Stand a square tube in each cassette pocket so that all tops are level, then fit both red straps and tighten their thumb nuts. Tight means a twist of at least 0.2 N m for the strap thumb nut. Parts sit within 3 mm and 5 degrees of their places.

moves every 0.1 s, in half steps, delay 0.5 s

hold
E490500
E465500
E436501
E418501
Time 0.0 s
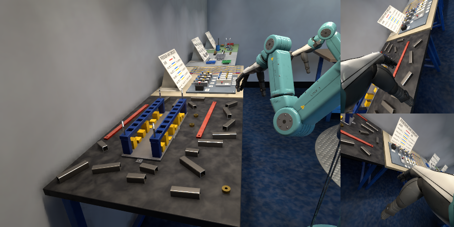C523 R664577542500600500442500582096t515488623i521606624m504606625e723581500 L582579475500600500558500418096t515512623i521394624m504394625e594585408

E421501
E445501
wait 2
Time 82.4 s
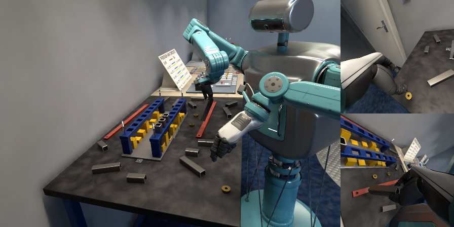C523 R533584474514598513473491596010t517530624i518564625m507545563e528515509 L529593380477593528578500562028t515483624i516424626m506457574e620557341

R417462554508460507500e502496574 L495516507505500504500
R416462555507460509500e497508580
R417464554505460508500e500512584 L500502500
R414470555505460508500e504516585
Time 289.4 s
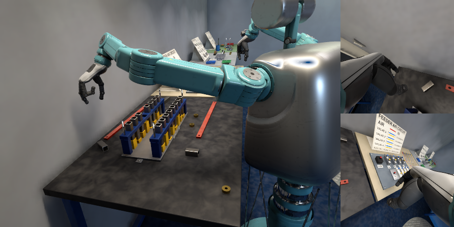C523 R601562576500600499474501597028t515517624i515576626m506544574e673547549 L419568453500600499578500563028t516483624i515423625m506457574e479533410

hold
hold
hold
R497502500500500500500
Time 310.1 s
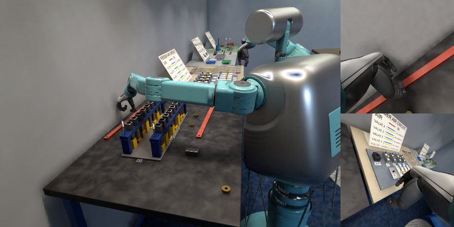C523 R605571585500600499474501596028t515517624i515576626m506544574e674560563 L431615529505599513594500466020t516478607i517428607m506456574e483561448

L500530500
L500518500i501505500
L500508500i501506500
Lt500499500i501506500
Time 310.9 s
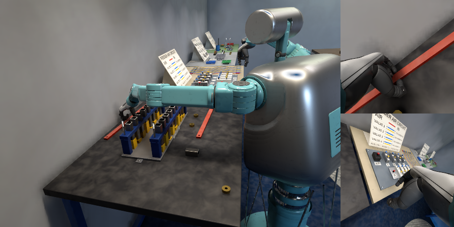C523 R605571585500600499474501596028t515517624i515576626m506544574e674560563 L431628529505599514594500465014t517473607i517432608m506456574e483567449

Lt501493497i502509496m500500497
Lt501492497i502509496m500500497
Lt501491496i502511495m500500497
Lm500500497
L500496500m500500497
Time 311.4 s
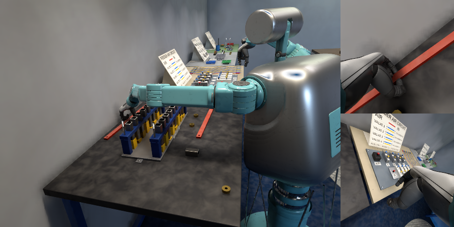C523 R605571585500600499474501596028t515517624i515576626m506544574e674560563 L431628529505599514594501465010t517472606i518438608m506456574e483567449

L501474498m500500497
L503446495e496464488
L512418486500498500500m500500497e493450475
L522404476497496500500
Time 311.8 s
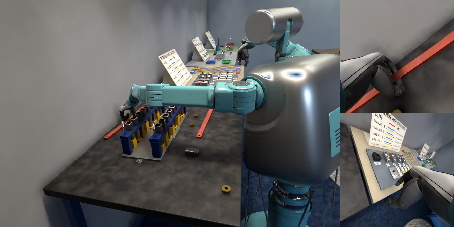C523 R605571585500600499474501596028t515517624i515576626m506544574e674560563 L431628529505599514594501465009t518470606i518438608m506456570e483567449

L529406462m500500497
L539414452498498499500
L547424440498496499500
L552432436t500492496m500499499
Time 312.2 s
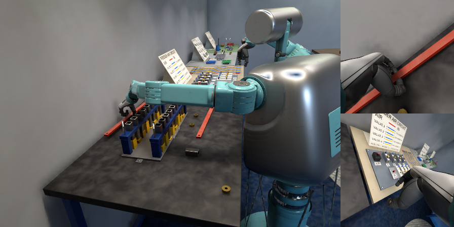C523 R605571585500600499474501596028t515517624i515576626m506544574e674560563 L432621528504599514594501465008t518470607i518438608m506456567e483564447

L555440431498496499500
L558448428
L562452426497496498500
L561456428
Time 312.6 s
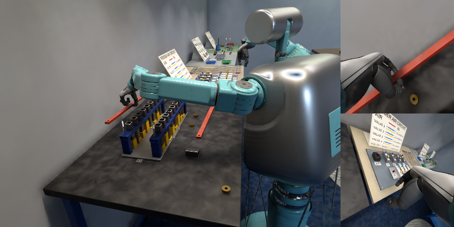C523 R605571585500600499474501596028t515517624i515576626m506544574e674560563 L439602520504599513595501468008t518470607i518438608m506456563e481554437

L550466440496498499500
L538476453
L526488467498498499500
L518496478
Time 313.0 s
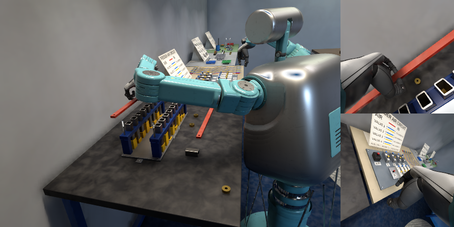C523 R605571585500600499474501596028t515517624i515576626m506544574e674560563 L450591505503599513595501470009t518470607i518438608m506455563e480549421

L511500488
hold
hold
L500500500
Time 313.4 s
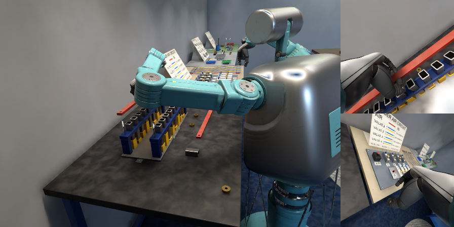C523 R605571585500600499474501596028t515517624i515576626m506544574e674560563 L460584494503599511596501471009t518470607i518438608m506455563e481549409

hold
hold
hold
hold
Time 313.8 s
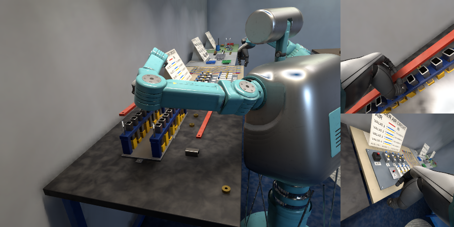C523 R605571585500600499474501596028t515517624i515576626m506544574e674560563 L462584492503599511596500472009t518470607i518438608m506455563e481550407

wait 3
L498504499501502498500
L497506498500506497500
L498508496501506496500
L500506497
L498502499501502498500
hold
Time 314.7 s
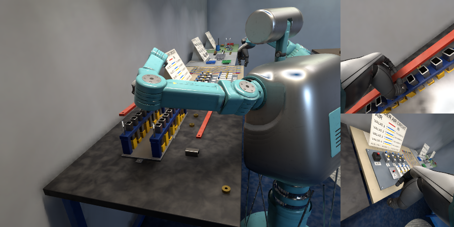C523 R605571585500600499474501596028t515517624i515576626m506544574e674560563 L462584492503599511596500472009t518470607i518438608m506455563e481550407

L500498500
Le502494501
hold
hold
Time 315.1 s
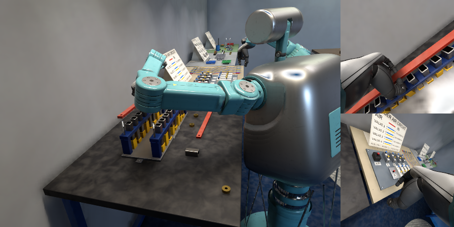C523 R605571585500600499474501596028t515517624i515576626m506544574e674560563 L462586491506599511595498469009t518470607i518438608m506455563e481551405

hold
L500500500498500499500
L502500501497500498500
L502502501
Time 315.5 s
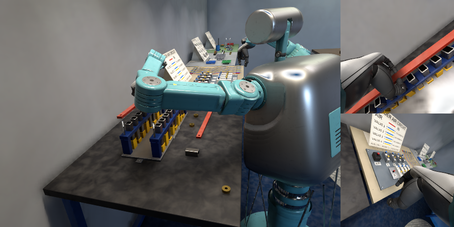C523 R605571585500600499474501596028t515517624i515576626m506544574e674560563 L461586491506599511595498468009t518470607i518438608m506455563e482551405

L500504500498500499500
L499504502
hold
L498502499
L498502496
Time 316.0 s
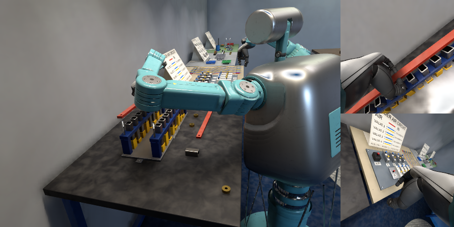C523 R605571585500600499474501596028t515517624i515576626m506544574e674560563 L462586491507599510595496468009t518470607i518438608m506455563e482550406

L501502498
L503502502
L502500501499500502500
L501500496
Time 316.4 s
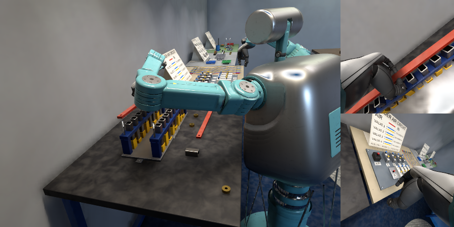C523 R605571585500600499474501596028t515517624i515576626m506544574e674560563 L461587491508599509595496468009t518470607i518438608m506455563e481550406

L500502497
L499502502
hold
hold
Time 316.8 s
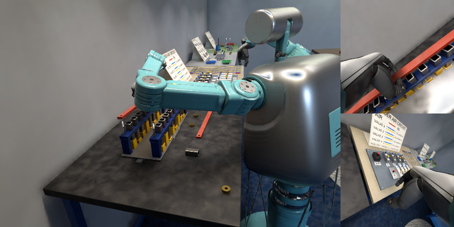C523 R605571585500600499474501596028t515517624i515576626m506544574e674560563 L462587491508599509595496468009t518470607i518438608m506455563e481551406

hold
Lt499492496
hold
hold
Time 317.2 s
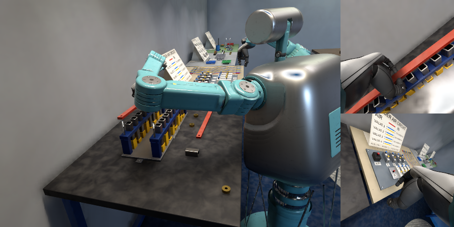C523 R605571585500600499474501596028t515517624i515576626m506544574e674560563 L462588491507599509595496468009t518470607i518438608m506455563e481551406

L500502500500500497500
L500504500501500496500
L502506501502500497500
L500508500
L501508498
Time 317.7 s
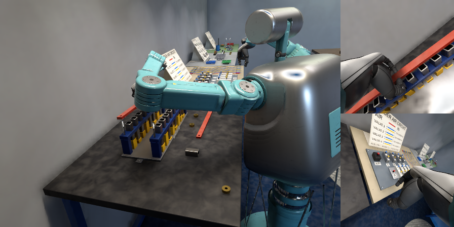C523 R605571585500600499474501596028t515517624i515576626m506544574e674560563 L461588491507599509595496468009t518470607i518438608m506455563e481551406

L500506500503500500500
L499504502
L498502503500502500500
L500500500500502500500
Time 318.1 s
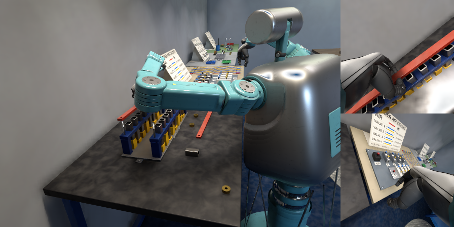C523 R605571585500600499474501596028t515517624i515576626m506544574e674560563 L462589491509599510595495469009t518470607i518438608m506455563e481551406

L502500497500500500500
L502502497500498500500
L503502500500498500500
hold
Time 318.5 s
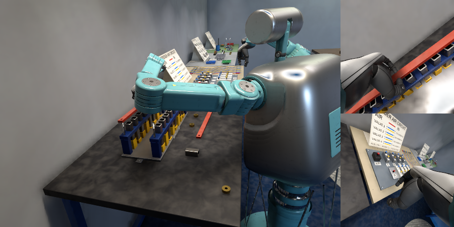C523 R605571585500600499474501596028t515517624i515576626m506544574e674560563 L462590491509599511595495469009t518470607i518438608m506455563e481552405

L500502500
L498502499501502498500
hold
L500500500
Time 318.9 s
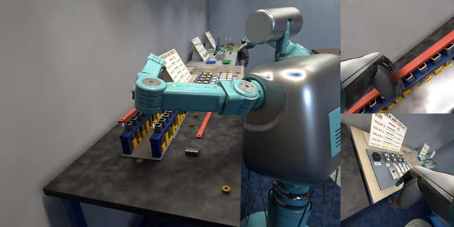C523 R605571585500600499474501596028t515517624i515576626m506544574e674560563 L462591491509599511595495469009t518470607i518438608m506455563e481552405

hold
hold
hold
hold
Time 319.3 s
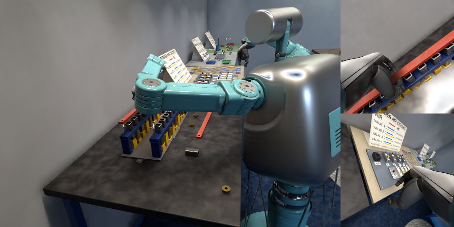C523 R605571585500600499474501596028t515517624i515576626m506544574e674560563 L462591491510599511595494468009t518470607i518438608m506455563e481552405

R483504483500494500500e497490500 L500504500502500501500
R465510463499486502500e496478499 L500510500
R447520443500478503500e487478501 L498516499502500501500
R437532434500474503500 L500518500502500501500t499494497i501509496
R433542429498472503500 L500516500t500498499i501503499
R433546429498470503500 L500512500t500501500i500499500
R433544429498470503500 L500506500t500502500
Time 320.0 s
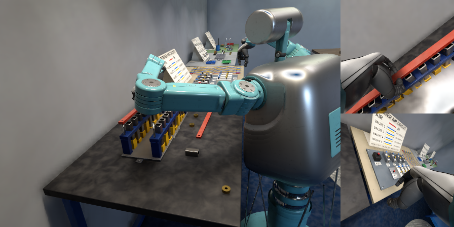C523 R604572584500600499472501596028t515517624i515576626m506544574e674560563 L462591491510599512595495468009t518470607i518438608m506455563e481553404

R432544430498470503500 Lt500503500i500498499
R432544430498472503500 Lt500503501i500498500
R432544430498472503500 Lt499505500i499493500m500500502
R435544430498470503500 L500500500502500501500t499508499i499489499m500501506
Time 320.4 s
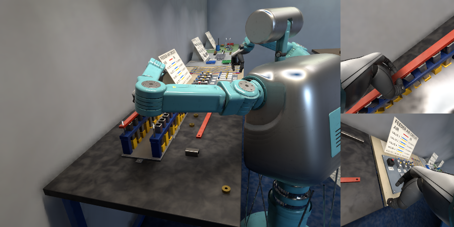C523 R591578571499600499456500590028t515517624i515576626m506544574e669558564 L462595491509599513595496468009t517470607i518438609m506455563e481554404

R433546431498470503500 Li499492499
R432546430498470503500 Lm500500506
R432544430496470502500 L502496501t500501500m500500506
R433544431496472502500 L508476503497504500500
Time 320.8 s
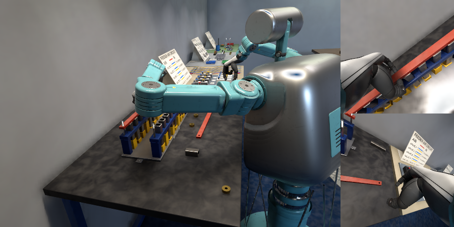C523 R577587556497600498438500578028t515517624i515576626m506544574e658562566 L462596491509599513595496468013t517473607i518435608m506455563e481554404

R435546430498472503500 L515452506495510504500t500501500i500498500
R433548431498470503500 L532432513493518507500m500500501
R437548434498472503500 L550422523490524508500t499502500m500500501e503456527
R447546446499476502500 L565422529489526509500
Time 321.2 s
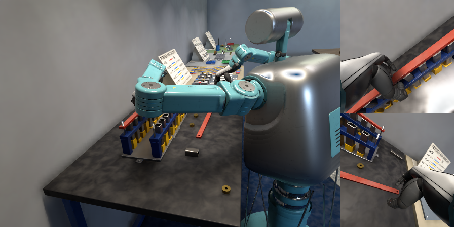C523 R563597541496600496423500563028t515517624i515576626m506544574e644567566 L462596491508599513595496468025t517481606i517426608m506456569e481554403

R463542462499482502500 L569428531490526510500
R479526481499490502500 L562450526491522509500
L551470521494516505500
L529486511496510502500
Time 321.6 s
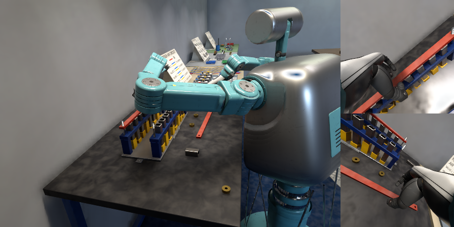C523 R549606527497600493411500546028t515517624i515576626m506544574e630573563 L465587492507599510593498462027t517482606i517424608m506456574e481551406

L509496504
L500500500500500500500
hold
hold
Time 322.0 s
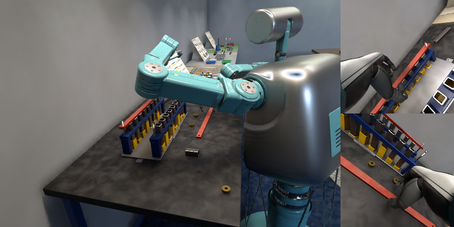C523 R541615518497600491406500533028t515517624i515576626m506544574e622578559 L478573498501600502584501446028t516483607i517424608m506456574e483542414

Rt500499501i500502500
Rt500493502i500509501
Rt500483501i500519500
Rt500477499i500524498
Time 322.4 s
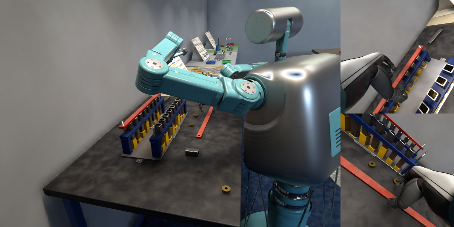C523 R540615518497600491406500533028t515517624i515576626m506544574e622578559 L482571499500600500582501443028t516483607i517424608m506456574e483540416

Rt500478497i501518497
Ri501511498
Ri500505499
hold
hold
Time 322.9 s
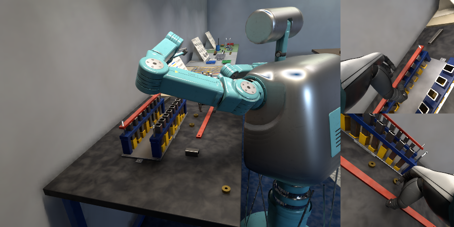C523 R540615518497600491406500533041t515509626i515586627m506544574e622578559 L482571499499600500582501443028t516483607i517424608m506456574e483540416

R500504500t500511502i500494502
R500506500t500516501i500489502
R501508498t500515498i500488501
R501508498t500511493i500489498
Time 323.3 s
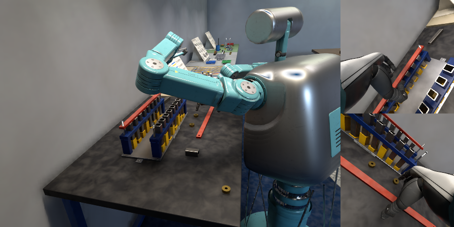C523 R540615518497600491406500533072t515488623i516606624m506544574e622578559 L482571499499600500582501443028t516483607i517424608m506456574e483540416

R500510500t500511486i500490491
R500510500t500510485i500487483
R500508500t501511489i501489485
R498508499t500505495i501490491
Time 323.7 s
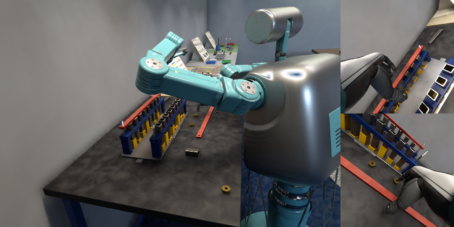C523 R540615518497600492406500533056t515500624i515597626m506544574e622578559 L482571499499600500582501443028t516483607i517424608m506456574e483540416

R498514499i500497497
R500524500t500504499i500496499
R500534500497500500500t500502500i500499500
R500540500t501504499i501496499m500500498
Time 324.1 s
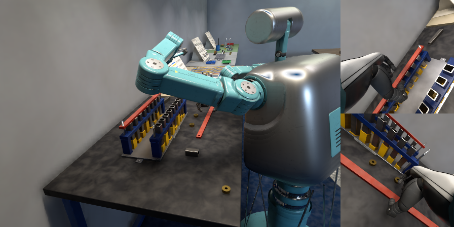C523 R540617518497600491406500533033t516515610i515580613m506544574e623579559 L482571499499600500582501443028t516483607i517424608m506456574e483540416

R500536500t501502500i501496500m500499500
R500528500t501502500i501496501m500500501
R501516498t500503500i500496501
Rt500503500i500495500
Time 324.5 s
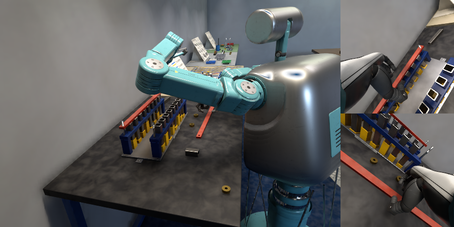C523 R540621518497600491406500533024t516520606i517573607m506544574e623581559 L482571499499600500582501443028t516483607i517424608m506456574e483540416

Rt500503500i500495500
R500502500t501503500i501495500
Rt501503500i501495500
Rt501503500i499500500
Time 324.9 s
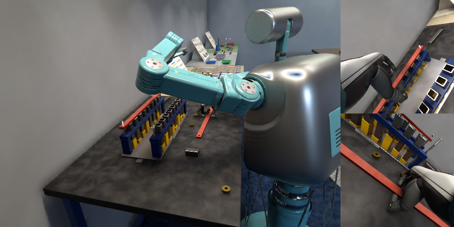C523 R540628518497599490406500533019t517523606i518569608m506544574e624585558 L482571499499600500582501443028t516483607i517424608m506456574e483540416

Rt500501500i499500500
Rt500502499i501497499m500500499
Rt500505498i501493497m500500497
Rt501508497i502491496
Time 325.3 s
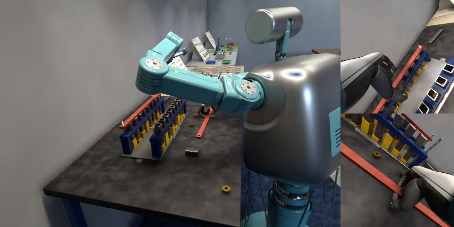C523 R540628518497599490406500533012t517527606i518563608m506544574e624586558 L482571499499600500582501443028t516483607i517424608m506456574e483540416

Rm500500497
R502488504t501508497i502490496m500500497
R504462512501504498500m500500497
R510436531503512500500m500500497
R520422551500520500500
R529420569500524500500t500508496m500500497
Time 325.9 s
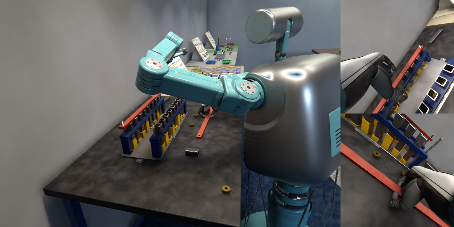C523 R540628518497599490406500533009t518529606i518562607m506544572e624586558 L482571499499600500582501443028t516483607i517424608m506456574e483540416

R531426581501524498500
R534432585501524498500m500500497
R534436587501524498500
R536438589501524498500i501489494m500501498
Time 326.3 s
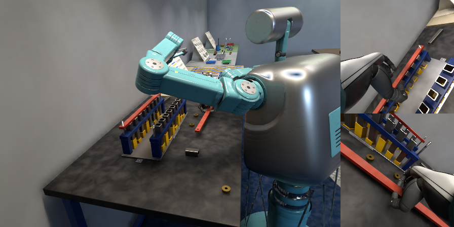C523 R542619522496600491408500539009t518530607i519562608m506544568e625581560 L482571499499600500582501443028t516483607i517424608m506456574e483540416

R536440589501524498500
R536440589501524498500
R535440590501526498500
R536440591501526498500
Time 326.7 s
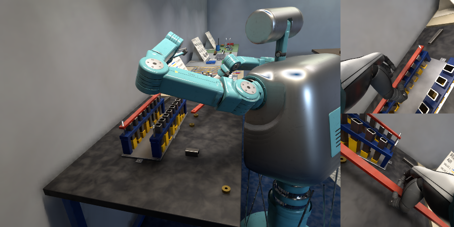C523 R549604539495600492416500554009t518530607i519562608m506544565e634572564 L482571499499600500582501443028t516483607i517424608m506456574e483540416

R536440591501524498500
R533450582501522498500
R526462564501518498500
R518478547503512500500
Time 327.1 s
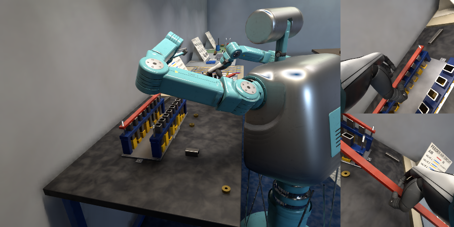C523 R556592557495600493427501568009t518530607i518562608m506545563e643565566 L482571499499600500582501443028t516483607i517424608m506456574e483540416

R513490534503508500500
R509498521
hold
hold
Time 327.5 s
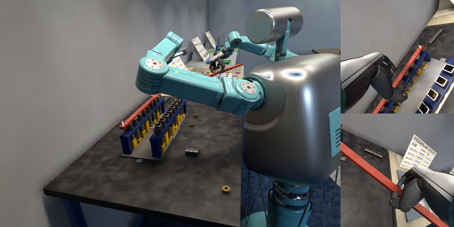C523 R563581575495600494439502579009t518530607i518562608m506545563e649559566 L482571499499600500582501443028t516483607i517424608m506456574e483540416

hold
hold
R500496500 L500498500
R501484498e500490497 L502486501e494514508
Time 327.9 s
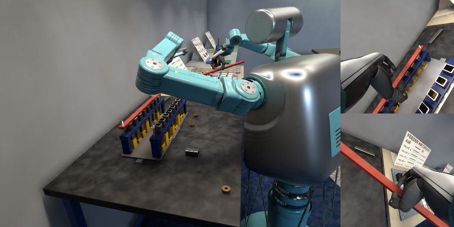C523 R566579581495600495443501582009t518530607i518562608m506545563e650558566 L482571499499600500582501443028t516483607i517424608m506456574e483540416

R501468496e500472493 L503470500e489524519
R500460497e501462488 L501464498e489524522
R500466500e504462488 L500468497e493516520
R499484502e503476492 L497484500e496520519
R498500503 L498498503e497520515
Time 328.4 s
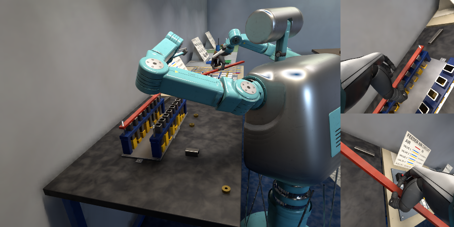C523 R566578581495600496443501582009t518530607i518562608m506545563e650558566 L482571499499600500582501443028t516483607i517424608m506456574e483540416

Le497516508
hold
hold
hold
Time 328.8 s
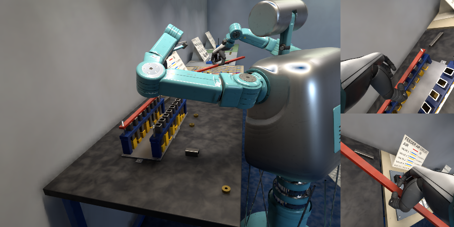C523 R566571581495600496443501582009t518530607i518562608m506545563e650551564 L482564499500600501582501443028t516483607i517424608m506456574e481544420

Rt498508496m500500499 B500501501
B498502507
B494505519
B490509532
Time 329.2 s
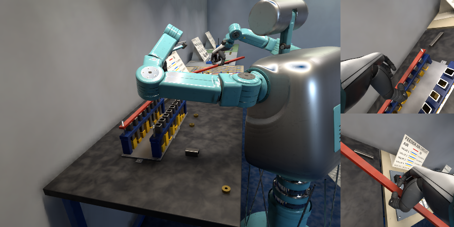C523 R566571581495600496443501582009t518530607i518562608m506545563e650550564 L482564500500600500582501443028t516483607i517424608m506456574e481547422

B487512544
B485515554
B482517562
B480519568
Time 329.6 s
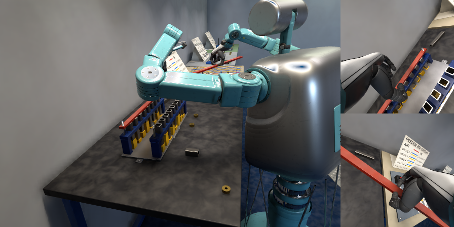C523 R563572580495600495442501581009t517530607i518562608m506545563e649550564 L481564497499600500583501444028t516483607i517424608m506456574e481547421

B478520573
B477520576
B477520576
B478520573
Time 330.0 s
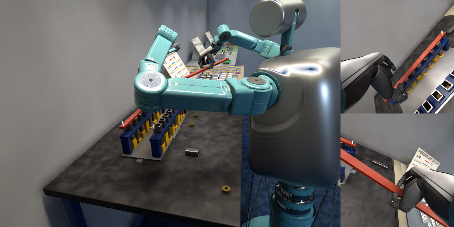C523 R542571563496600495431501572009t516530607i518562608m506545562e632550560 L472564469499600500590501457028t516483607i517424608m506456574e483547396

B480519569
B482517562
B484514554
B487512544
